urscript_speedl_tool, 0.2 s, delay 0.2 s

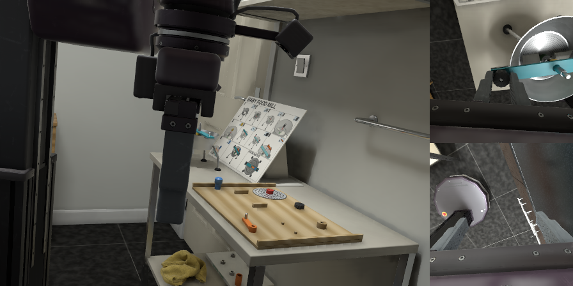R -22 110 357, 0 100 0, 3 0 -100, 110. L -64 213 1523, 0 100 -1, 20 -1 -98, 26. Base. Camera 360, 2 18 98, 99 -13 0

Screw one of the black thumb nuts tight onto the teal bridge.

speedl(in_tool([0.000, 0.000, 0.000, 0.00, 0.00, 0.00]), a=5) # right
rq_move(0) # right
speedl(in_tool([0.000, 0.001, -0.002, 0.00, -0.01, 0.59]), a=5) # left
rq_move(160) # left
set_base([0.000, 0.000, 0.00])
